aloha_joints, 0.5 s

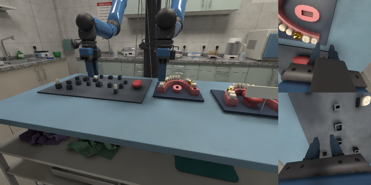R joints -3 37 59 0 -97 -87, 647 -184 994, 0 1 -100, -100 0 0, 32. L joints -6 38 58 0 -96 96, 650 151 997, 0 0 -100, 100 0 0, 27. Torso joints 822. Base. Camera 1201 177 1151, -90 -21 -38, -23 97 0
[-0.112, 0.667, 1.009, 0.001, -1.673, 1.682, 0.29, -0.055, 0.650, 1.032, 0.005, -1.686, -1.511, 0.34, 0.822, 0.000, 0.000, 0.000]

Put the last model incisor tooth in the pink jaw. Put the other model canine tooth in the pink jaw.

[-0.110, 0.664, 1.014, 0.002, -1.675, 1.680, 0.29, -0.057, 0.649, 1.036, 0.005, -1.688, -1.509, 0.34, 0.822, 0.012, -0.134, 0.000]
